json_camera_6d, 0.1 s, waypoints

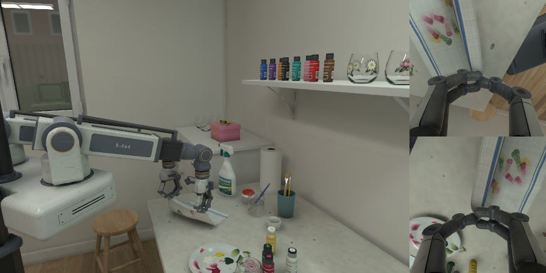R -7 303 1115, 2 97 23, 45 -21 87, 0, tips 0 -8 129, 12 3 130, -12 3 130. L -155 276 1241, 2 97 23, -82 15 -55, 0, tips 0 6 129, 12 -1 130, -12 -2 131. Camera 639, -3 -97 -23
{"right": {"position": [-0.007, 0.303, 1.115], "rotation": [-0.893, -0.087, 0.442, 0.450, -0.209, 0.868], "gripper": 0.000, "thumb": [0.000, -0.008, 0.129], "index": [0.012, 0.003, 0.130], "middle": [-0.012, 0.003, 0.130]}, "left": {"position": [-0.155, 0.276, 1.241], "rotation": [0.574, 0.177, -0.799, -0.818, 0.151, -0.555], "gripper": 0.000, "thumb": [0.000, 0.006, 0.129], "index": [0.012, -0.001, 0.130], "middle": [-0.012, -0.002, 0.131]}}

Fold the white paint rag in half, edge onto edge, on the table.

{"right": {"position": [0.017, 0.283, 1.133], "rotation": [-0.764, -0.132, 0.632, 0.645, -0.187, 0.741], "gripper": 0.001, "thumb": [0.000, -0.001, 0.125], "index": [0.012, -0.002, 0.127], "middle": [-0.012, -0.002, 0.127]}, "left": {"position": [-0.131, 0.256, 1.260], "rotation": [0.737, 0.141, -0.662, -0.676, 0.181, -0.714], "gripper": 0.000, "thumb": [0.000, 0.000, 0.125], "index": [0.012, 0.003, 0.127], "middle": [-0.012, 0.004, 0.127]}}
